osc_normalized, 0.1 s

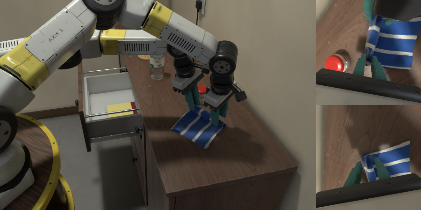R 656 -489 278, 23 1 -97, -95 21 -23, 36. L 683 -383 278, 20 -19 -96, -95 22 -24, 18. Camera -87 -698 884, 68 42 -60, 52 -85 0

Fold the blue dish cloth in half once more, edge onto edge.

[-0.005, -0.002, 0.010, 0.000, 0.000, 0.000, 0.19, -0.004, 0.001, 0.014, 0.001, -0.013, 0.000, 0.19]
